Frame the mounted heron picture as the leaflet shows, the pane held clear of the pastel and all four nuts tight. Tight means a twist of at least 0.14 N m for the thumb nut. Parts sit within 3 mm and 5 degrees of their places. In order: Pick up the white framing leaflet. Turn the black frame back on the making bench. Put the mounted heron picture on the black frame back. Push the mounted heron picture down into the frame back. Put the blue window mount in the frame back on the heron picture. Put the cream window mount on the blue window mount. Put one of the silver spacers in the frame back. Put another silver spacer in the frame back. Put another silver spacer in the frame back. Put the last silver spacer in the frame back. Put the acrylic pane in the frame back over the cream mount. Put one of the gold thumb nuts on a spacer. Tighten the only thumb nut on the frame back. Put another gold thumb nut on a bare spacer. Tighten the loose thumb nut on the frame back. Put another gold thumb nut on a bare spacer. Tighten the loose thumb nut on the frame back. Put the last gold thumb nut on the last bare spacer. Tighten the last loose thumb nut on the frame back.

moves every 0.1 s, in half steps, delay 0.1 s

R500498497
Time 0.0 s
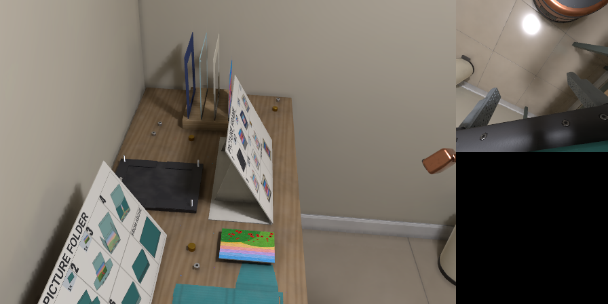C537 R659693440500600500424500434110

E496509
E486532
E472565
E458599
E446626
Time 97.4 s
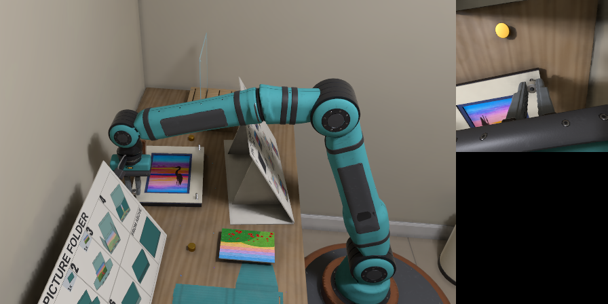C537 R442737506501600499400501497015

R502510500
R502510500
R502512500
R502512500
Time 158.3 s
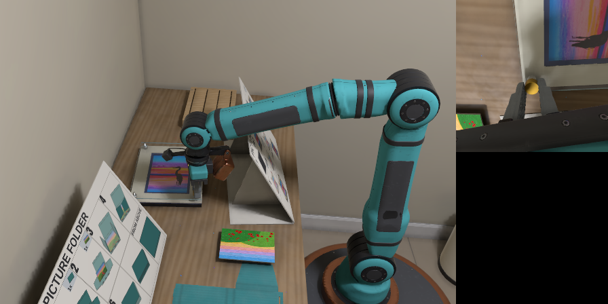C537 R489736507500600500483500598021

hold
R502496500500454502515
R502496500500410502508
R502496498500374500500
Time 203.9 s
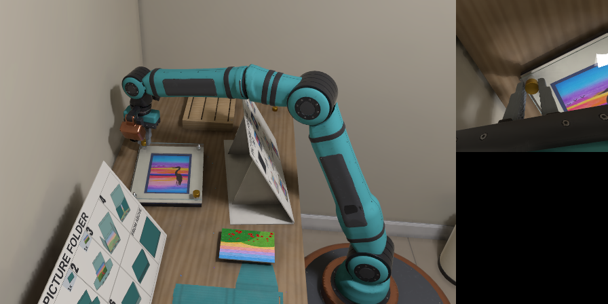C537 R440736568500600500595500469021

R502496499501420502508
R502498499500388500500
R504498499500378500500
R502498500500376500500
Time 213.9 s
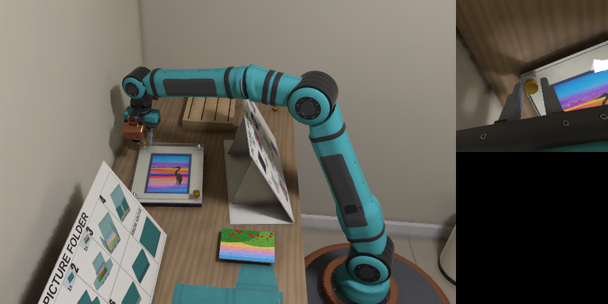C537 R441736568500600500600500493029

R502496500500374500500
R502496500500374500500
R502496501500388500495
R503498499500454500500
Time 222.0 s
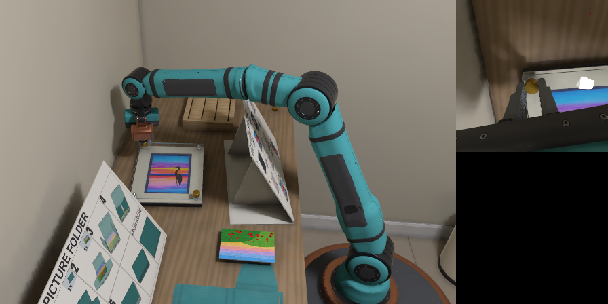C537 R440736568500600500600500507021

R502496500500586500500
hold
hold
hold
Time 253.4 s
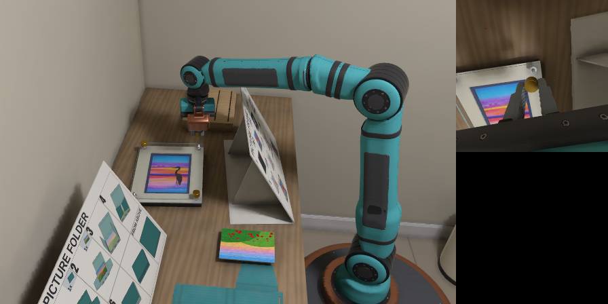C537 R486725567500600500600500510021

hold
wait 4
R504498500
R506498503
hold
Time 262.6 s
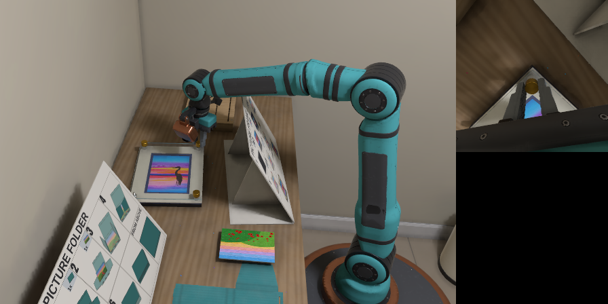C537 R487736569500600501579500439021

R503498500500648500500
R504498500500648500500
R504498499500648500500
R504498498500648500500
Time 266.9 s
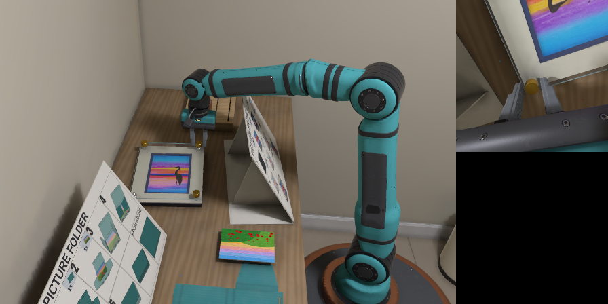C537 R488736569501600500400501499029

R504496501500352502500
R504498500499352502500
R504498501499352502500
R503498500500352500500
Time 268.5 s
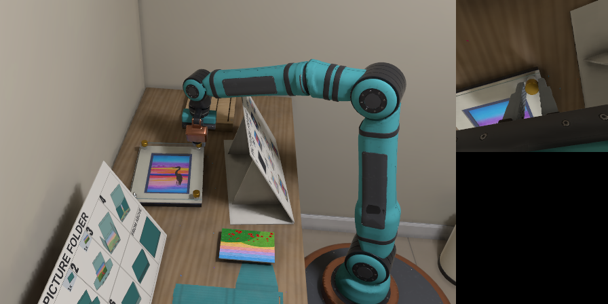C537 R488736569500600500600500491021

R502498500500642500500
R502498499500644500492
R502498499500644500500
R501498499499646501500
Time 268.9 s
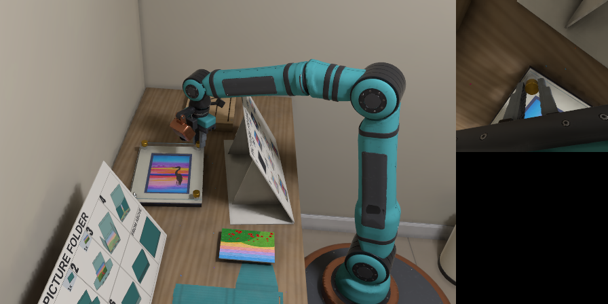C537 R488736569500600500567500426021

R501498498499648502500
R500496500499648502500
R500498500500648500500
R500498500500648500500
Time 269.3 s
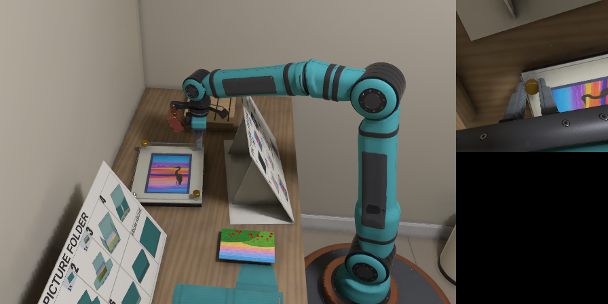C537 R488736569500600500491500400021

R500498500502648499500
R500498500503648501500
R500498500503648500500
R502498501502648501500
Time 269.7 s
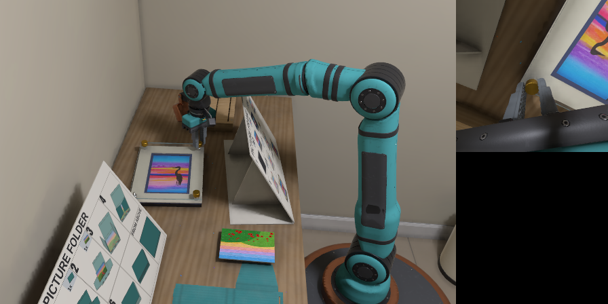C537 R488737569501600500420500440021

R503498499500648500500
R502496498500648500500
R502496498500648500500
R502496498500650500500
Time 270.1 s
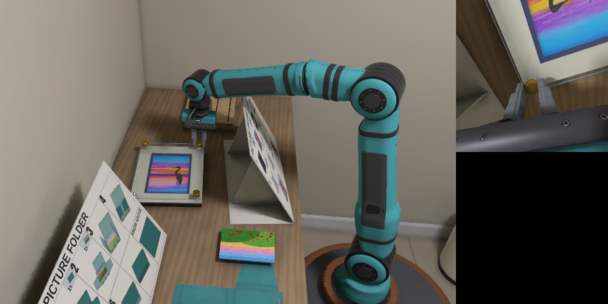C537 R488737569500600500402500519021

R502496499500650500500
R502498499500648500500
R501498499500648500500
R503496499500648500500
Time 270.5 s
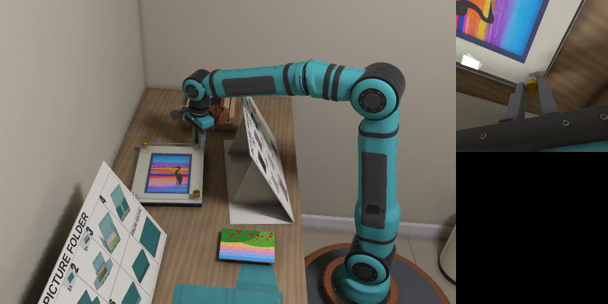C537 R488737569500600500449500586021

R503496499500620500500
R502496498500574500500
hold
hold
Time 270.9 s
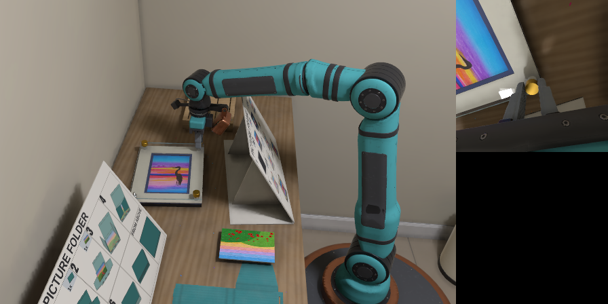C537 R488737569500600500516500599021

hold
hold
R502498500500500500500
hold
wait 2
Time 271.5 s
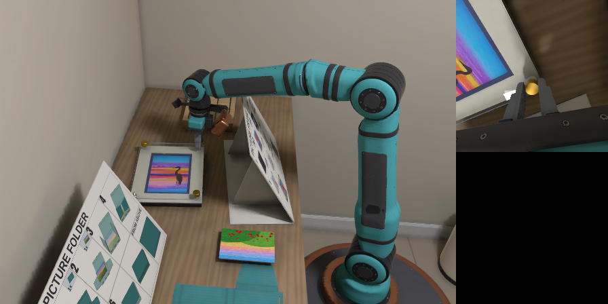C537 R488737569500600500521500598021

R502498500500500500500
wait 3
R502498500500456500515
R502498500500414500508
R502498500500378500500
R502496500500362500500
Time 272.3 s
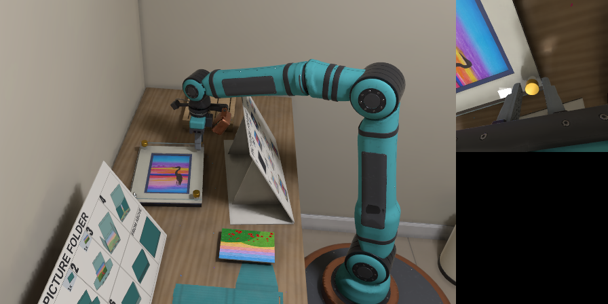C537 R488737569500600500503500600036

R502496500500356500500
R503496499500352500500
R503498499500352500500
R503498500500352500500
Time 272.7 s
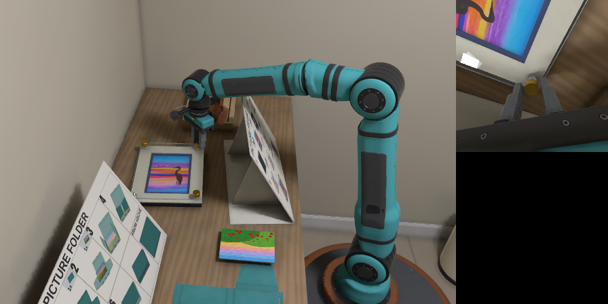C537 R488737569501600500431501572029

R503498501499352503500
R502498499499352503500
R502498500500352502500
R502498498500352500500
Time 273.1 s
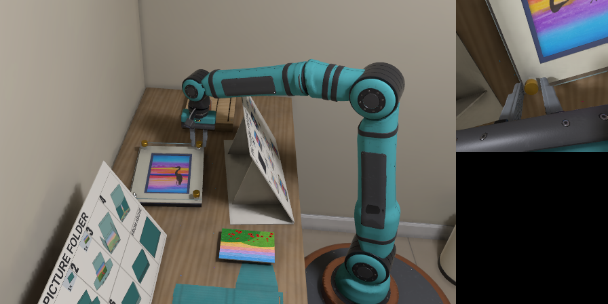C537 R488737569501600500400501497029

R502498499500352500500
R503496499500352500500
R503496500499352502500
R503496500498352501500
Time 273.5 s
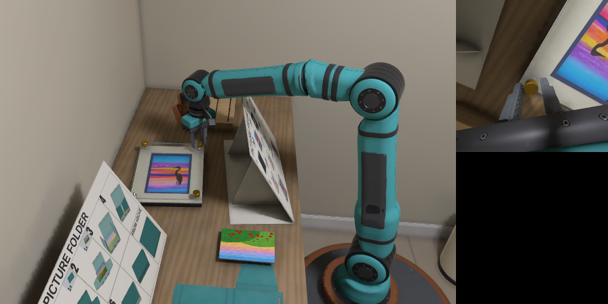C537 R487737569501600500435501424029

R503498501500352500500
R502498501500352500500
R502498500500352500500
R502496500500352500500
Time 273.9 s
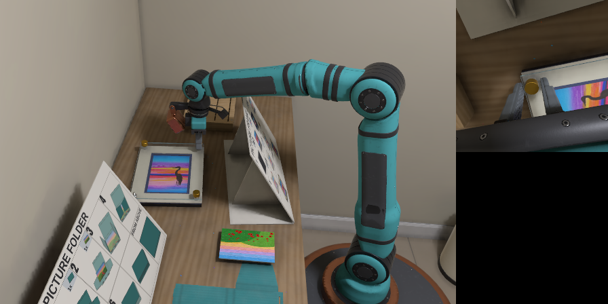C537 R487737569500600501513501401029

R503496499499350502500
R503498499499352502500
R503498500500354500500
R503498501500358500495
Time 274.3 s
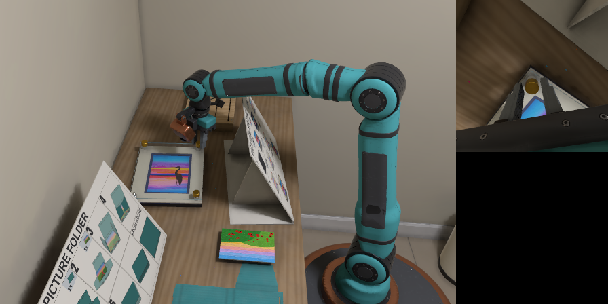C537 R487737569499600500583501444029

R503498501500420500500
R502496500500508500489
R502496500500586500500
R502496500500628500500
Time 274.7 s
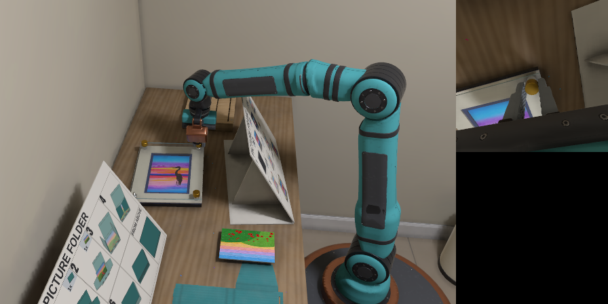C537 R488737569499600500600501492021

R502496500500642500500
R502496499500644500500
R502496499500644500500
R501496499500644500500
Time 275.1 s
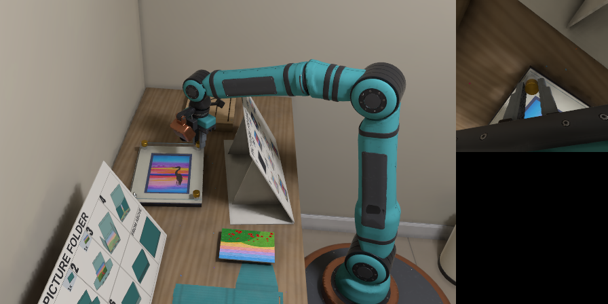C537 R488737569500600501568500427021

R500496500500646500500
R500496500500648500500
R502496500500648502500
R502496500500648502500
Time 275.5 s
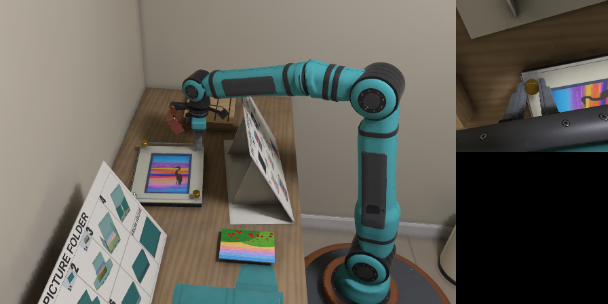C537 R488737569501600500493500400021

R502496499501648502500
R502496499500648500500
R502496499500648500500
R501496498500648500500
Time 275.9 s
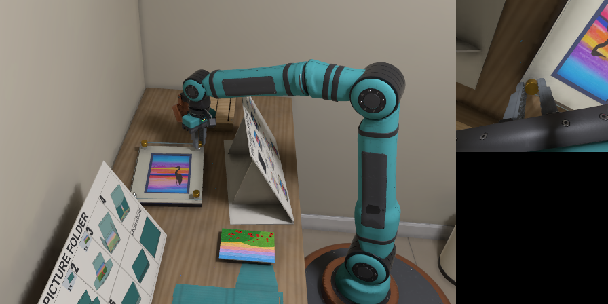C537 R488737569500600500421500438021

R503496499500648500500
R502496499500648500500
R502496498500650500500
R502496498500650500500
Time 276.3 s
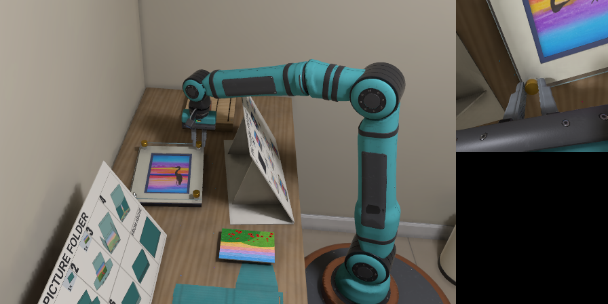C537 R488737569500600500401500517021

R501496497500648500500
R502496499500648500500
R501496499500648500500
R501496498500648500500
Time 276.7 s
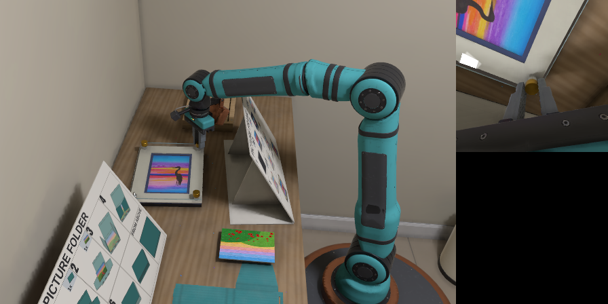C537 R488737569500600500447500585021

R501496498500624500500
R502496498500578500500
R502496498
R502496498500512500500
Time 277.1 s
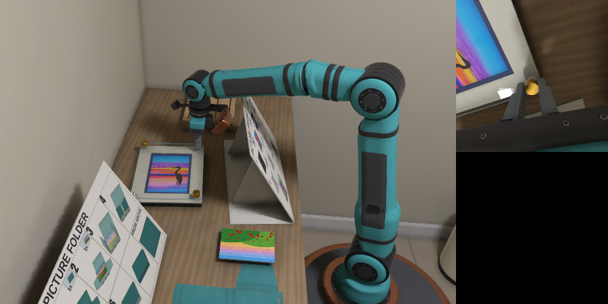C537 R488737569500600500516500599021

hold
hold
hold
R502498500500500500500
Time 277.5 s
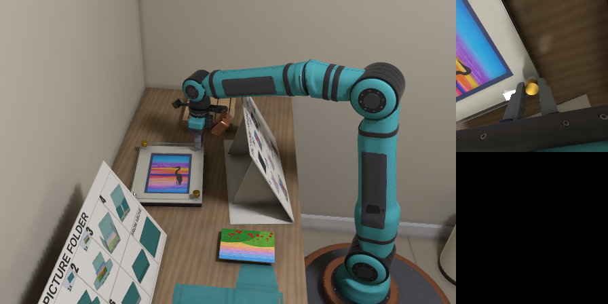C537 R488737569500600500522500598021

hold
hold
hold
R502498500500500500500
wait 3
R502498500500492500514
R502496500500460500508
R502496500500422500500
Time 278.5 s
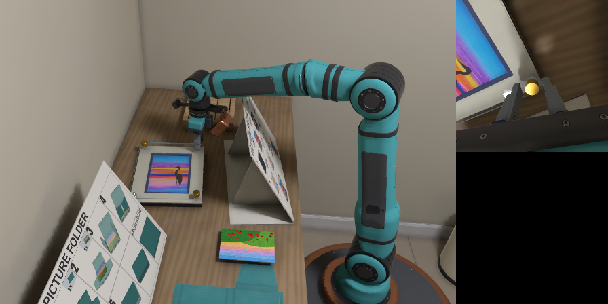C537 R488737569500600500519500598035

R502494500500390500500
R502496500500370500500
R502496498500358500500
R503498499500354500500
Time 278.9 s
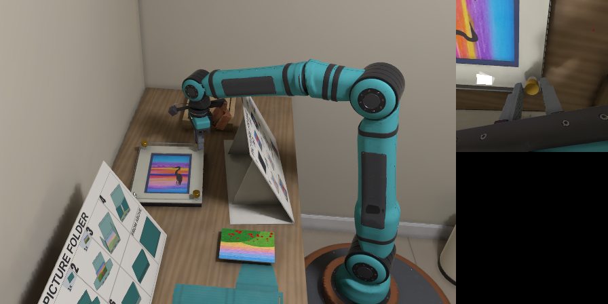C537 R488737569501600500460500592029

R503496499499352502500
R503496500499352502500
R503496500500352500500
R502498499500352500500
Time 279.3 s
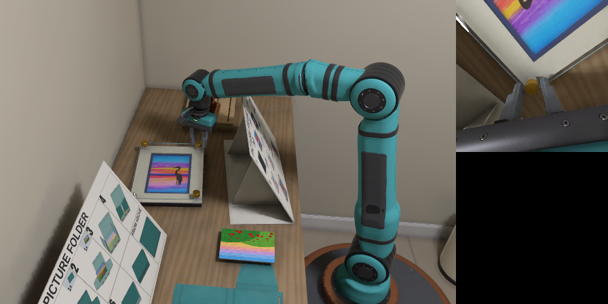C537 R488737569501600500405501532029

R502498498500352500500
R502498498500352502500
R504496499500352502500
R504496502499352502500
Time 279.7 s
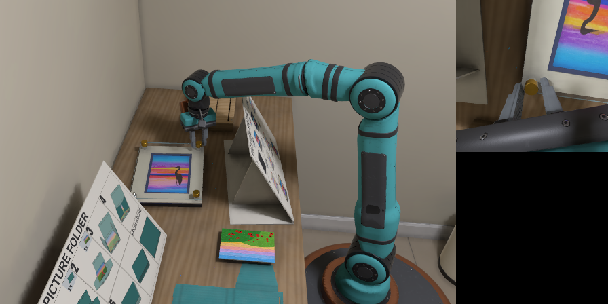C537 R487737569501600500413501451029

R503496502500352500500
R503498500500350500500
R502498499500350500500
R502498499500352500500
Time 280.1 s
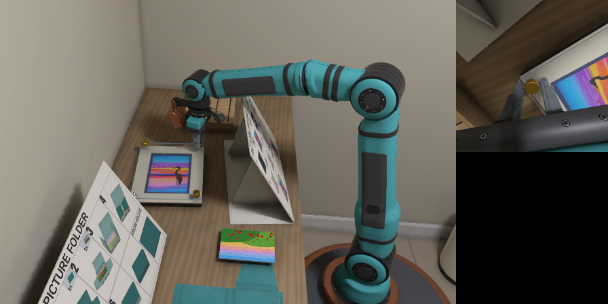C537 R488737569500600501478501402029

R502498500500354500500
R502498500500356500500
R502498501500358500500
R502496501498358499500
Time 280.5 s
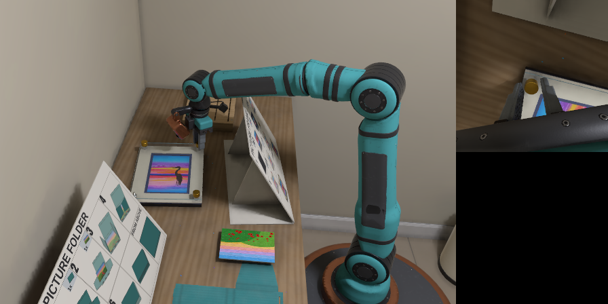C537 R487737569500600501557501418029

R502496501498358499500
R503496500498356501500
R502498499498396501495
R504498499500482500500
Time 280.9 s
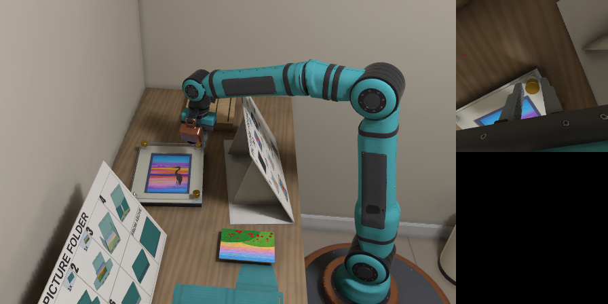C537 R487737569500600500599500484029

R502498500500566500487
R502498500500618500500
R502498500500636500500
R502498499500640500500
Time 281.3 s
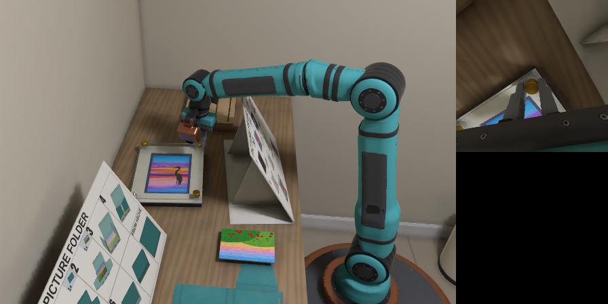C537 R487737569500600500589500455021

R502498499500642500500
R501498499500644500500
R501498498500646500500
R503498499500648500500
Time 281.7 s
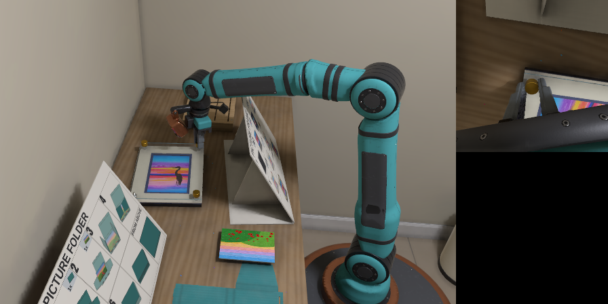C537 R487737569500600500530500405021

R502498500500648500500
R502496500500648500500
R502496500500648500500
R502498499500648500500
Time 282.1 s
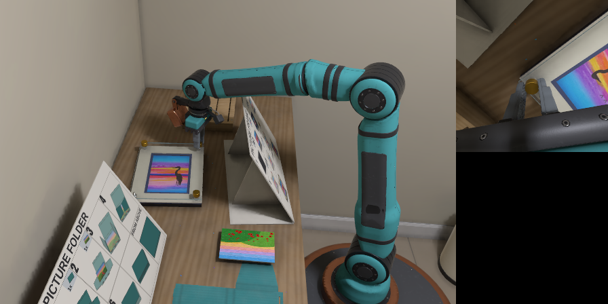C537 R488737569500600500449500414021

R502498499500648500500
R501498499500648500500
R503498499500648500500
R503498499500648500500
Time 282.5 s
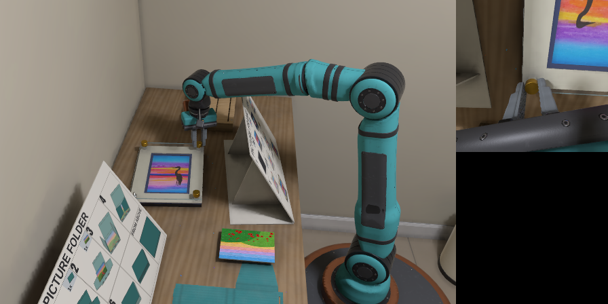C537 R488737569500600500402500480021

R502498498500648500500
R502498498500648500500
R501498497500648500500
R502498499500650500500
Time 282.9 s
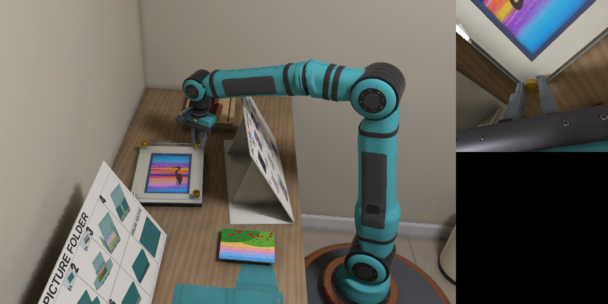C537 R488737569500600500419500559021

R501498499500650500500
R501498498500648500500
R501498498500634500500
R500498498500592500500
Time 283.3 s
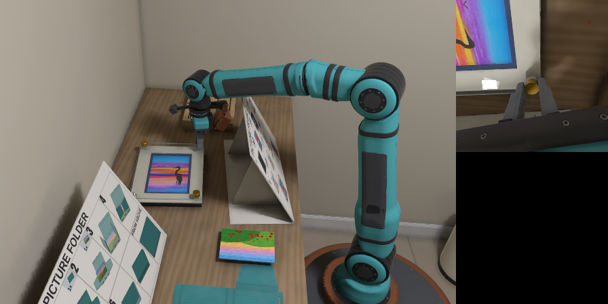C537 R488737569500600500490500600021

hold
R500498500500518500500
hold
hold
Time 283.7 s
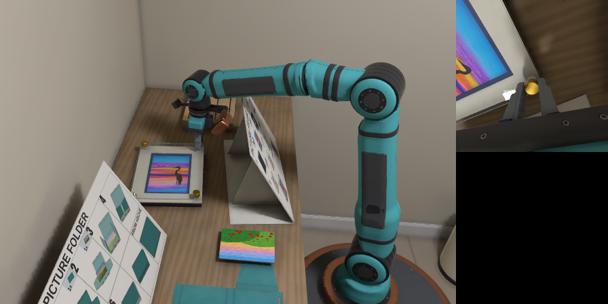C537 R488737569500600500521500598021

hold
R502498500500500500500
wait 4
R502498500500500500500
hold
hold
hold
R502498500498460502515
R502496500498420502508
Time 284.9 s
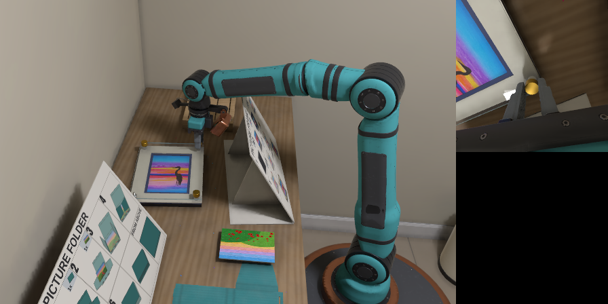C537 R488737569501600500521500598023

R502496498500384500500
R502496498500368500500
R502498498500358500500
R504498501500354500500
